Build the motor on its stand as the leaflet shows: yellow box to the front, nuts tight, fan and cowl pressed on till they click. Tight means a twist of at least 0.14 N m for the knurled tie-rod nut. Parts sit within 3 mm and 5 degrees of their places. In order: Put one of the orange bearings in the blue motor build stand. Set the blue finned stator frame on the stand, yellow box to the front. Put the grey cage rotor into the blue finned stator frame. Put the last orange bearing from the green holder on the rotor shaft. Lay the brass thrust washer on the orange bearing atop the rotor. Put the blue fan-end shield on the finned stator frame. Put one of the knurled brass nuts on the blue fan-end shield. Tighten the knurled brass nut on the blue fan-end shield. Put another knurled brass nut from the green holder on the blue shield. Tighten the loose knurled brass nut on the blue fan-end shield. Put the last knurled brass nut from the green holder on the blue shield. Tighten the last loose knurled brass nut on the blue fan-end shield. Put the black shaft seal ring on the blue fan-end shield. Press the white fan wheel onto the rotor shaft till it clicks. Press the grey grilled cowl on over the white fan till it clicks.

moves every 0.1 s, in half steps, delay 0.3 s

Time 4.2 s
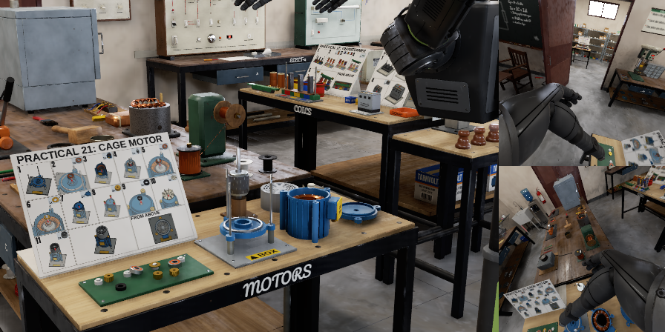C516 R544513677423555467485535592081t513490603i518589604m503589605r489590602l476588586e641509706 L493510552435566539548496588080t513510603i518411604m503411605r489410602l476412586e573492493

B500563465
B500561467
B500557469
B500551471
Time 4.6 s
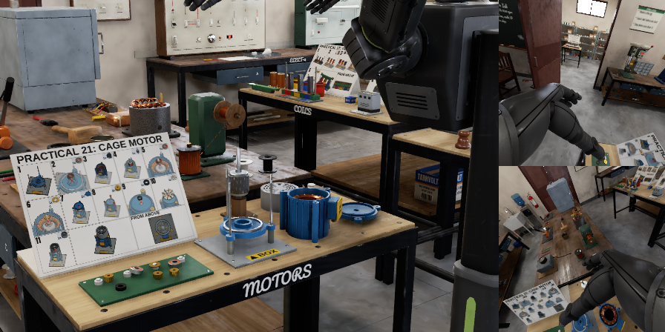C516 R536513665420555475494535593081t513490603i518589604m503589605r489590602l476588586e635509685 L472510546440566545557496582080t513510603i518411604m503411605r489410602l476412586e546492480

B500544475
B500536480
B499527486
B499516491
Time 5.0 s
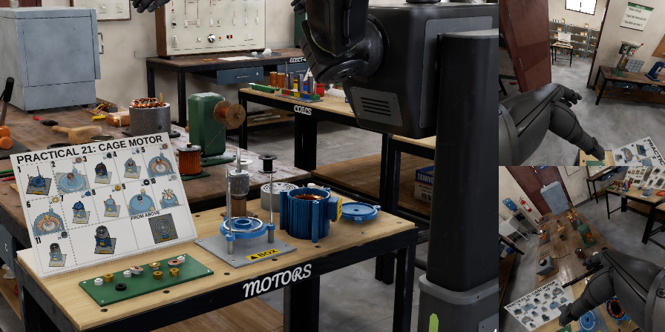C516 R527513656418555482502535594081t513490603i518589604m503589605r489590602l476588586e629509668 L453510543444566550563495577080t513510603i518411604m503411605r489410602l476412586e522492471

hold
hold
hold
hold
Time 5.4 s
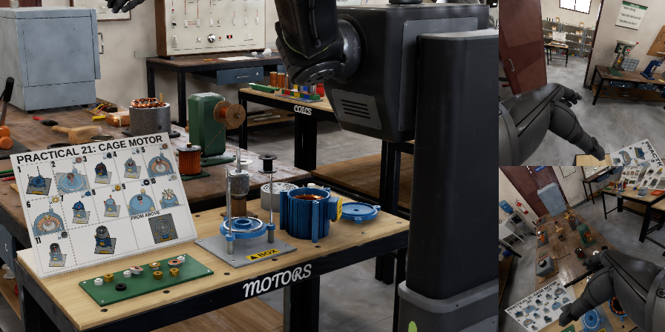C516 R524513653418555484505535594081t513490603i518589604m503589605r489590602l476588586e626509662 L447510542445566552566495575080t513510603i518411604m503411605r489410602l476412586e513491469

hold
hold
hold
hold
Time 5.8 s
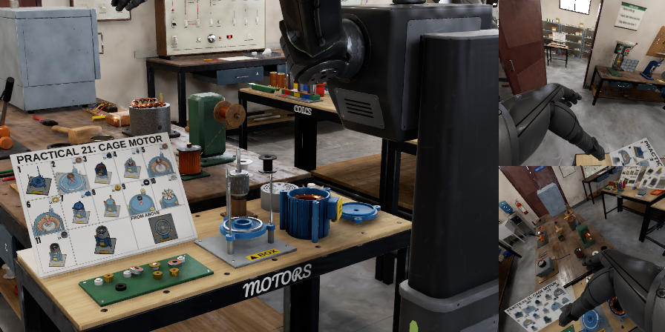C516 R525513654418554484505535593081t513490603i518589604m503589605r489590602l476588586e626509662 L448510543445566551566496575080t513510603i518411604m503411605r489410602l476412586e513492469

hold
hold
L501506504507500496500
L493520512522498489500e485506499
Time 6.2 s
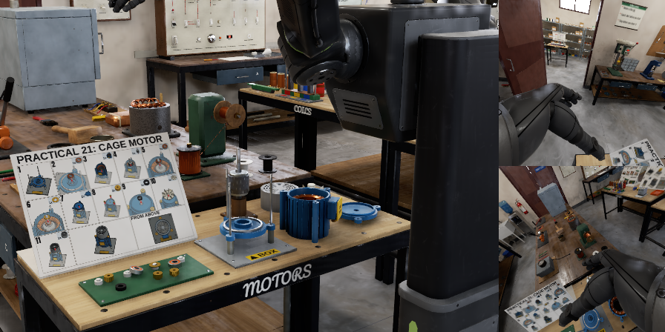C516 R524513654418555484505535593081t513490603i518589604m503589605r489590602l476588586e626509662 L448510543445566552566496575080t513510603i518411604m503411605r489410602l476412586e513492468

L484540528544496475500e469514499
L478560546566492458500e452522499
L474580566591484440500e434532499
L473598580609472419500e420544500
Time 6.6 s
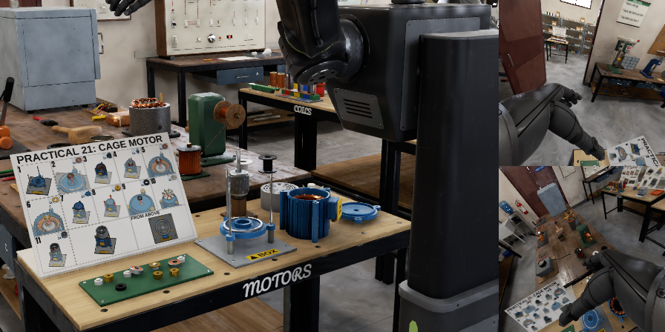C516 R525513654418555484505535593081t513490603i518589604m503589605r489590602l476588586e626509662 L447513545448563558564484575080t513510603i518411604m503410605r489410602l476412586e511493468

L475610594622454400500e407552507
L478622602625438376500e398562513
L484630606625420356500e394572523
L490640605614404336500e394580531
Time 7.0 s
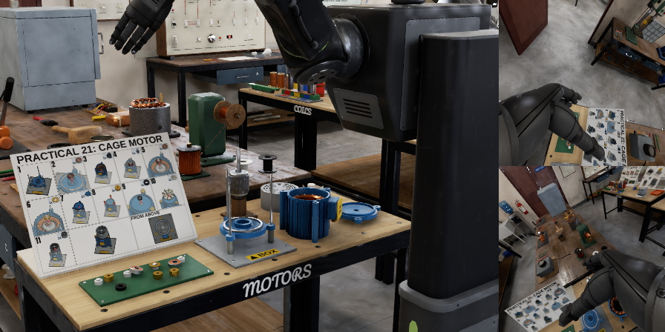C516 R524513654418555484505535593081t513490603i518589604m503589605r489590602l476588586e626509662 L442527559460540583534423554080t513510603i518411604m503410605r489410602l476412586e498499469

L495652602600392321500e396586541
L501662594582388313500e401588550
L507672585563386311500e407590559
L517678572546388317500e416584565
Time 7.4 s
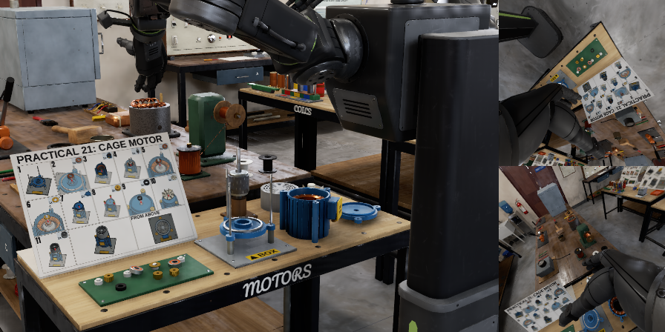C516 R524513654418555484505535593081t513490603i518589604m503589605r489590602l476588586e626509662 L439550577444525579442420484080t513510603i518411604m503410605r490410602l476412586e481512473

L524678558530392327500e429578564
L530672542520398346500
L531658528510406366500
L532638513503418390500
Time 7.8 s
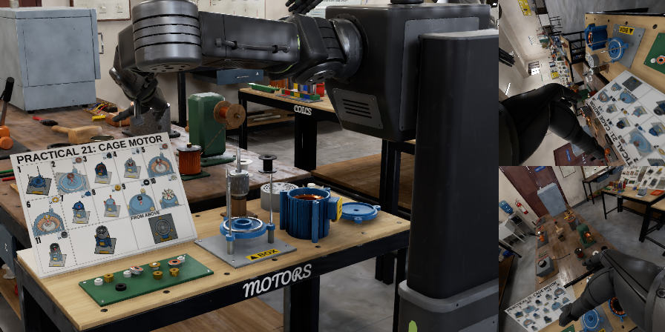C516 R524513654418555484505535593081t513490603i518589604m503589605r489590602l476588586e626508662 L440581590449567554436513424080t513510603i518411604m503410605r490410602l476412586e466526483

L527614502499434416500
L524586497499452441500
L515554494498470466500
L509526496498486484500
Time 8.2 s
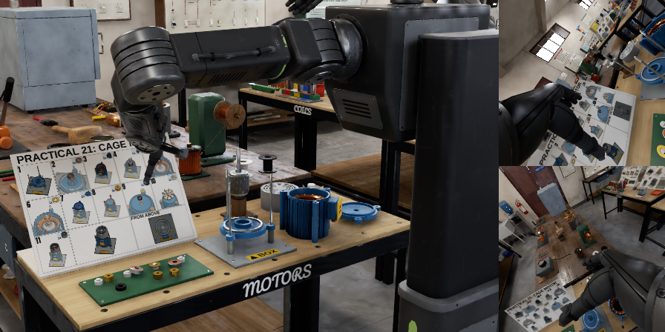C516 R524513654418555484505535593081t513490603i518589604m503589605r489590602l476588586e626508662 L446606593483590539501540408080t513510603i518411604m503410605r490410602l476412586e459536492

hold
hold
hold
hold
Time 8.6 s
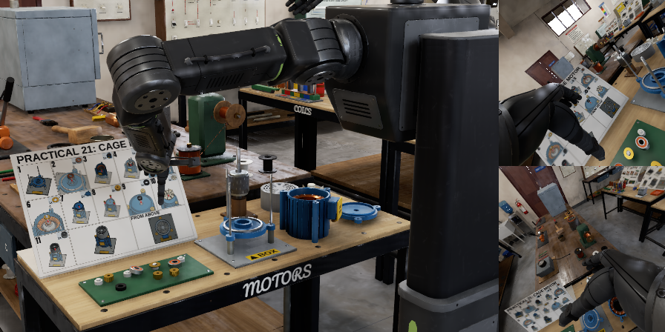C516 R524513654418555484505535593081t513490603i518589604m503589605r489590602l476588586e626508662 L448613593492593537519538409080t513510603i518411604m503410605r490410602l476412586e458538495

hold
L504498499
L504496499
hold
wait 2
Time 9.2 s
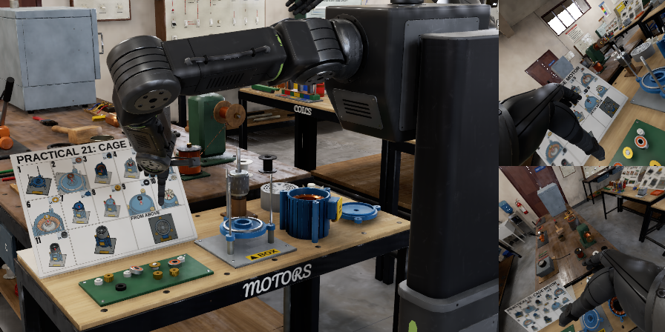C516 R524513654418555484505535593081t513490603i518589604m503589605r489590602l476588586e626508662 L448613593492593537519537409080t513510603i518411604m503410605r490410602l476412586e458538495

hold
R501504494494500501500
R494514485479498505500
R486526468455494510500
R481536453428492517500
